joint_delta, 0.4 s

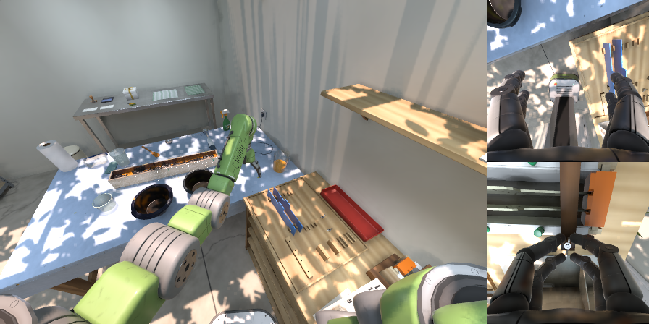R joints 99 -2 78 21 140 119 -163, 10 -667 153, 0 0 -100, -92 -40 0, 6, tips 19 -11 146, 18 11 146, -18 11 147, -18 -11 147. L joints -23 65 -12 62 113 156 -134, 635 -38 289, 0 0 -100, 0 -100 0, 126, tips 18 74 147, 18 -74 147, -18 -74 147, -18 74 147. Torso joints 847. Base. Camera 116 -8 849, 73 -4 -68, -6 -100 0

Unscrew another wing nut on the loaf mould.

R500501502500498503501524t500487500i500514500m500513500r500488499 L499502501499497504497500 B500500500
